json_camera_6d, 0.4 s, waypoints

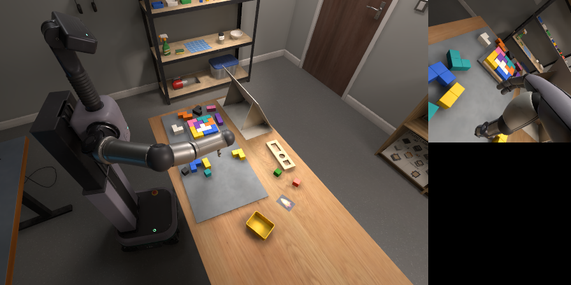R 12 30 1085, 2 65 76, -29 -72 63, 69, tips 12 -2 104, 20 80 105, 6 80 105, -8 34 55. Base. Camera 1820, -1 -65 -76
{"arm": {"position": [0.012, 0.030, 1.085], "rotation": [-0.957, 0.230, -0.176, -0.289, -0.725, 0.625], "gripper": 0.069, "thumb": [0.012, -0.002, 0.104], "index": [0.020, 0.080, 0.105], "middle": [0.006, 0.080, 0.105], "ring": [-0.008, 0.034, 0.055]}, "base": [0.000, 0.000, 0.000]}

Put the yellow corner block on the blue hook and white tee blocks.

{"arm": {"position": [0.014, 0.029, 1.086], "rotation": [-0.957, 0.228, -0.178, -0.289, -0.724, 0.627], "gripper": 0.069, "thumb": [0.012, -0.002, 0.104], "index": [0.020, 0.080, 0.105], "middle": [0.005, 0.080, 0.105], "ring": [-0.008, 0.034, 0.055]}, "base": [0.071, 0.020, 0.001]}
